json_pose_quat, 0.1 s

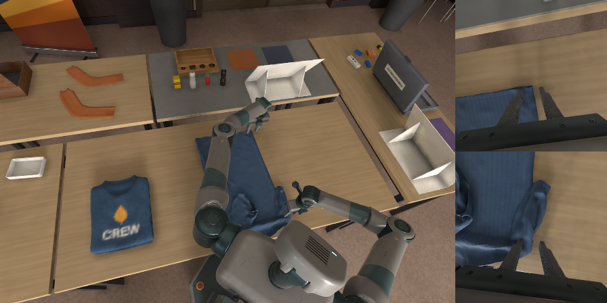R 438 -18 22, -5 4 -100, 72 -69 -6, 44. L 786 404 21, 2 10 -99, 72 -69 -5, 44. Base. Camera -78 146 1253, 46 21 -86, 53 -85 7
{"right": {"position": [0.438, -0.018, 0.022], "rotation": [0.028, -0.920, -0.390, 0.013], "gripper": 0.044}, "left": {"position": [0.786, 0.404, 0.021], "rotation": [0.042, -0.920, -0.389, -0.029], "gripper": 0.044}, "base": [0.000, 0.000, 0.000]}

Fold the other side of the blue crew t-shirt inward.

{"right": {"position": [0.438, -0.017, 0.019]}, "left": {"position": [0.785, 0.405, 0.017]}}
